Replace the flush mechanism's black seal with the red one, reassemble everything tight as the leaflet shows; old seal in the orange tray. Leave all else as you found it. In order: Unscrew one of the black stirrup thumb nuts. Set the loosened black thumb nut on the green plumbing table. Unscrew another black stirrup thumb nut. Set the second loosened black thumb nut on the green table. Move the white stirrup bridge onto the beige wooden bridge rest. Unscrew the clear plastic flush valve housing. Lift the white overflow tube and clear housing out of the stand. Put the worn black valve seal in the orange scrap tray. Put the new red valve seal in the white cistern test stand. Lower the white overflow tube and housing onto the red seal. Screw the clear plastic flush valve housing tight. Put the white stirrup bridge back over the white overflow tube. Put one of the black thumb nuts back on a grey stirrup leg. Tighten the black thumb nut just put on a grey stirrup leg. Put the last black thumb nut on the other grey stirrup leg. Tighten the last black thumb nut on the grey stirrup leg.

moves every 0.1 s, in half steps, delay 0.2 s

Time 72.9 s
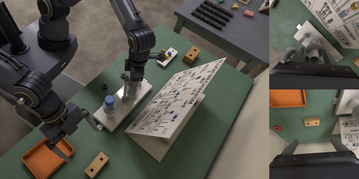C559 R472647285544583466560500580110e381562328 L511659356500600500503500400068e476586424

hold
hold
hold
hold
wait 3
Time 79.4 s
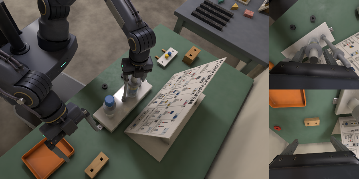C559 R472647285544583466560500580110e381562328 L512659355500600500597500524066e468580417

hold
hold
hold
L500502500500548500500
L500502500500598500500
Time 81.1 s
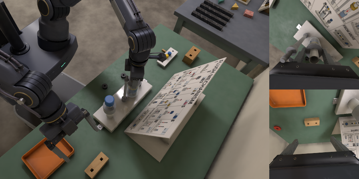C559 R472647285544583466560500580110e381562328 L511659356500600500502500400056e476586423

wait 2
L498500504500450500500
L498500504500400500500
L498500504500378500500
L498500504500374500500
L498500504500374500500
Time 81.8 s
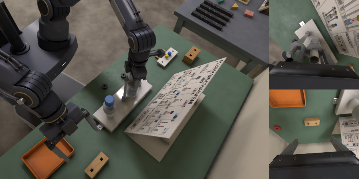C559 R472647285544583466560500580110e381562328 L511659356500600500535500406056e474585422

L498502504500374500500
L498502502500374500500
L500502502502384500515
L500502502502424500510
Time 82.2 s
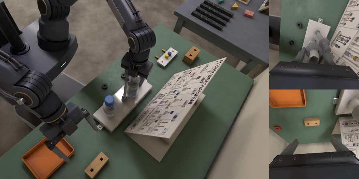C559 R472647285544583466560500580110e381562328 L511659355500600499595500469056e470582419

L500502502500470500500
L500502502500494500500
hold
L498500502
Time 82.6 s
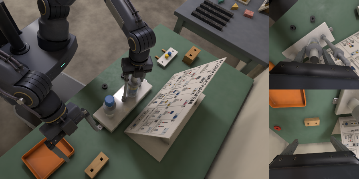C559 R472647285544583466560500580110e381562328 L511659355500600500597500523060e467580417

hold
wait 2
L498502502500548500500e510504512
L498502502500596500500
L500502502500620500500
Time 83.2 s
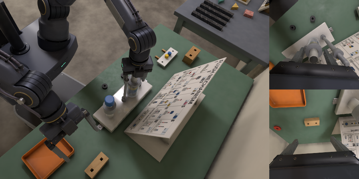C559 R472647285544583466560500580110e381562328 L511659355500600500597500523066e467580417

L498500500500622500500
L498500502500620500500
L498502502498618500500
L498504500498620500500
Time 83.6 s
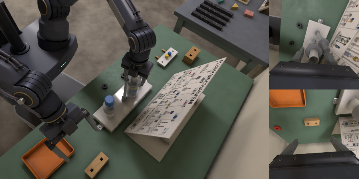C559 R472647285544583466560500580110e381562328 L511659356500600500586500449066e472583420

L498502500500614500484
L498502502500576500500
L500500502500534500500
hold
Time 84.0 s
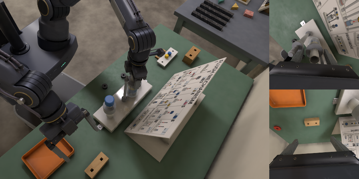C559 R472647285544583466560500580110e381562328 L511659356500600500518500402066e475586423

L498500504
hold
L498500504500500498493
hold
hold
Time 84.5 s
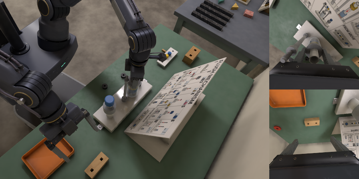C559 R472647285544583466560500580110e381562328 L511659356500600500502500400056e476586424

L498500504500450500500
L498500504500400500500
L498500504500374500500
L498500502500374500500
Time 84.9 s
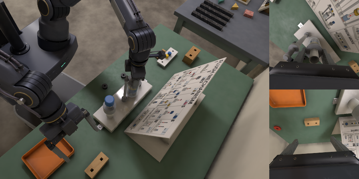C559 R472647285544583466560500580110e381562328 L511659356500600500524500403056e475586423

L498500502500376500500
L498500502500376500500
L498500502500378500500
L500500502500386500514
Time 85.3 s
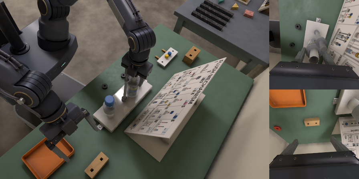C559 R472647285544583466560500580110e381562328 L511659356500600500586500449056e471582420

L500500502500428500510
L500500502500470500500
hold
hold
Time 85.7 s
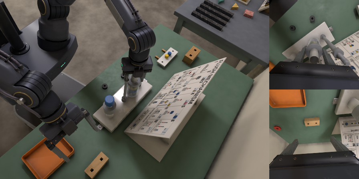C559 R472647285544583466560500580110e381562328 L511659355500600500597500523057e468580417

hold
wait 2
L498502502500550500500
L498502502500598500500
L498502502500618500500
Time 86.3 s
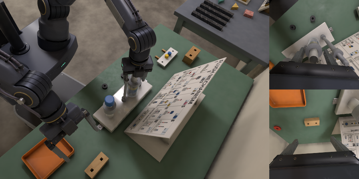C559 R472647285544583466560500580110e381562328 L512659355500600500597500524066e468580417

L498500502500618500500
L498500502500620500500
L498502502500620500500
L498502500500618498500
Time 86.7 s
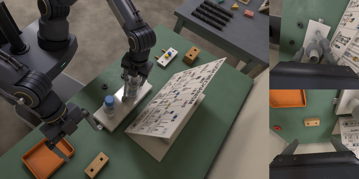C559 R472647285544583466560500580110e381562328 L511659356500600500586500449066e471582420

L498502500500614500484
L498502502500576500500e514512512
L500504502500536500500
hold
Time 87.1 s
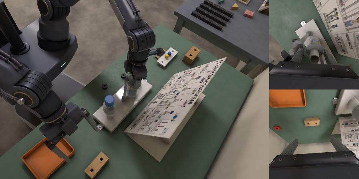C559 R472647285544583466560500580110e381562328 L511658356500600500519500402066e475585423

hold
hold
hold
hold
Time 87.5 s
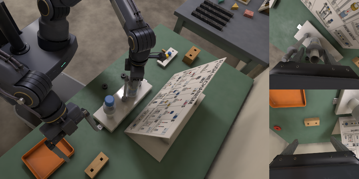C559 R472647285544583466560500580110e381562328 L511659356500600500503500400066e476586424

L498500504500500500500
hold
L498500504500500500492
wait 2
L498500504500450500500
L498500504500402500500
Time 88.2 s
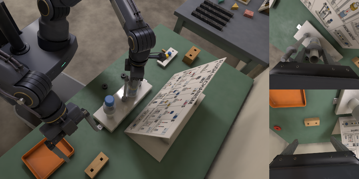C559 R472647285544583466560500580110e381562328 L511659356500600500503500400056e476586424

L498500504500380500500
L498500502500376500500
L498500502500376500500
L500500502500374500500
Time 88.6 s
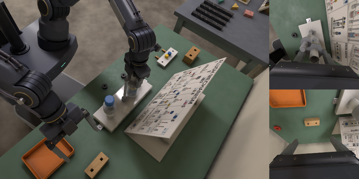C559 R472647285544583466560500580110e381562328 L511659356500600500563500423056e474584422

L500500502502378500500
L500498502502384500514
L500498502500426500510
L500498502500472500500
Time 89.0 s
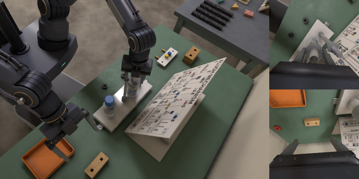C559 R472647285544583466560500580110e381562328 L511659355500600500600500501056e469581419

hold
L498502502500500500500
hold
hold
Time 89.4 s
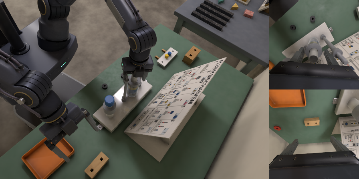C559 R472647285544583466560500580110e381562328 L512658355500600500597500524067e468580417

hold
L498502500
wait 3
L498502502500548500500
L498502502500596500500
L498502502500620500500
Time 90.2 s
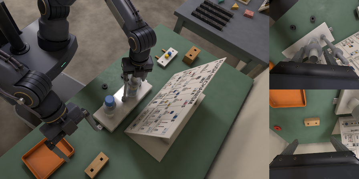C559 R472647285544583466560500580110e381562328 L511658355500600500598500521066e468580417

L498500502500620500500
L498500502500620500500
L500502502498620500500
L500504502498618500500
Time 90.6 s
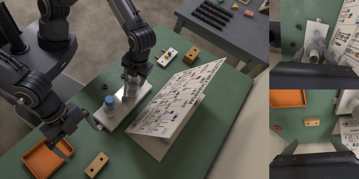C559 R472647285544583466560500580110e381562328 L511658356500600500580500440066e471583420

L498504502500612500484
L496502502500576498500
L498500502500536498500
hold
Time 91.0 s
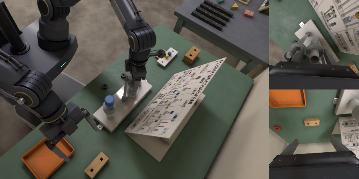C559 R472647285544583466560500580110e381562328 L511659356499600500518500402066e475585423

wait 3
L498502504500500500492
hold
hold
L498500504500448500500
L498500504500400500500
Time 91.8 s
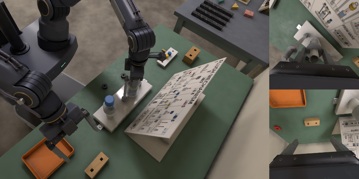C559 R472647285544583466560500580110e381562328 L511658356500600500502500400057e475586424

L498500504500378500500
L498500504500374500500
L498500504500372500500
L498502504500376500500
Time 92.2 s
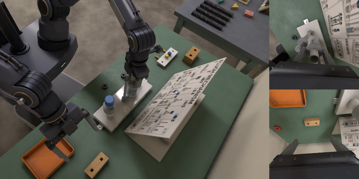C559 R472647285544583466560500580110e381562328 L511658356500600500554500416057e473584422

L498502504500374500500
L498502502500384500500
L498500502502424500500
L498498500
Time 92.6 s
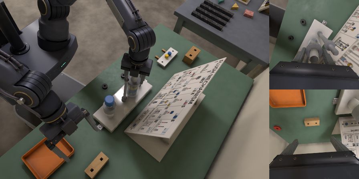C559 R472647285544583466560500580110e381562328 L511658356500600499599500490057e469581419

L500498502500496500500
L500498502
hold
hold
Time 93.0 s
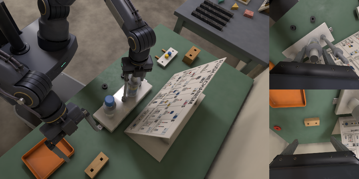C559 R472647285544583466560500580110e381562328 L511658355500600500597500523057e467580417

L498500500
hold
L498500500
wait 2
L498504502
L498508502500500500515
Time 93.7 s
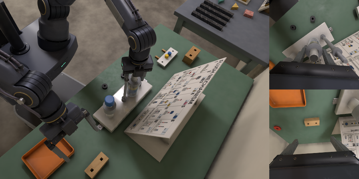C559 R472647285544583466560500580110e381562328 L511657355500600500597500523057e467580417

L500508502500500500511
hold
hold
L498502502
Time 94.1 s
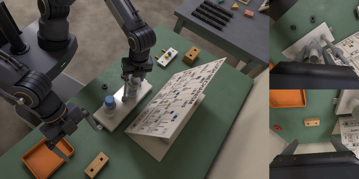C559 R472647285544583466560500580110e381562328 L511658355500600500597500523058e467580417

hold
L498498502
L498484502
L498470500
L498466500
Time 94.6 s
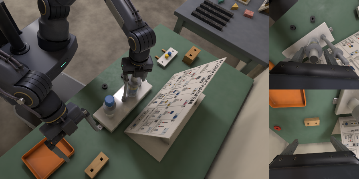C559 R472647285544583466560500580110e381562328 L511658355500600500597500523068e467580417

L498472502
L498482502
hold
hold
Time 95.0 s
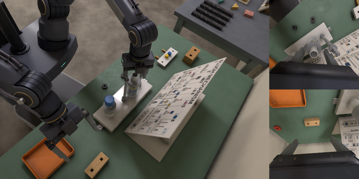C559 R472647285544583466560500580110e381562328 L511652355500600500597500523068e466579418

L498502502500500500460
L498502502500500500460
L498502502500500500460
hold
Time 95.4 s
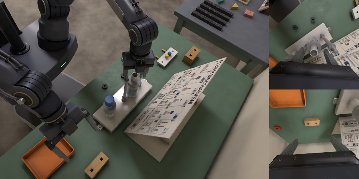C559 R472647285544583466560500580110e381562328 L511651355500600500597500523068e466579418

L498502500500500500464
hold
hold
hold
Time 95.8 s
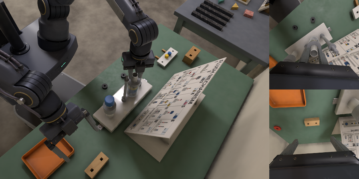C559 R472647285544583466560500580110e381562328 L511651355500600500597500523027e466579418

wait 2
L498486502
L498472502
L498472502
L498482502
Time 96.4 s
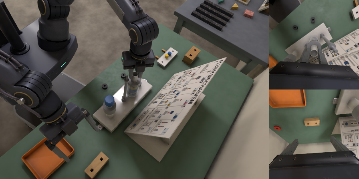C559 R472647285544583466560500580110e381562328 L511649355500600500597500523025e466579418

L500486502
R498502506500500500460 L500484502
R498506526500500500460 L498482502
R498510550500500500460 L498476502
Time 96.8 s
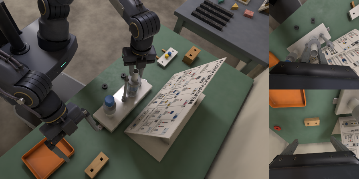C559 R472647285544583466560500580110e381562328 L511645355500600500597500523025e465578418

R496514578 L498458502
R496518598500500500460 L498436500
R496520606500500500468 L496424502
R498522608 L490426510
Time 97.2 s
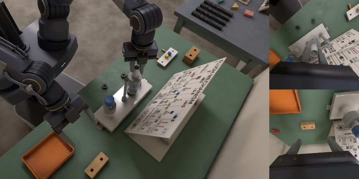C559 R471649297544583466560500580080e380561331 L511638355500600500597500523025e464577418

R500522608 L470450528
R504522604 L448478544
R514522602 L444494556
R524524596 L456498564
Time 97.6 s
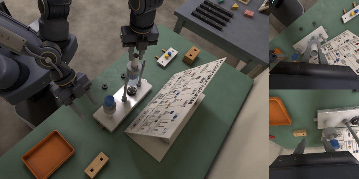C559 R472653319544583466560500580055e382559341 L508625359500600500597500523025e461574420

R534526586 L498500568
R544528582 L538500570
R556528580 L568502572
R566526578 L580502572
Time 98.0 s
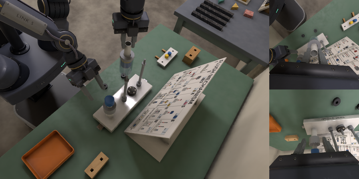C559 R477658338544583466560500580055e390561353 L503624372500600500597500523025e454568433

R572524572 L584502570
R576526564 L580500564
R572530552 L564500550
R564534540 L544502536
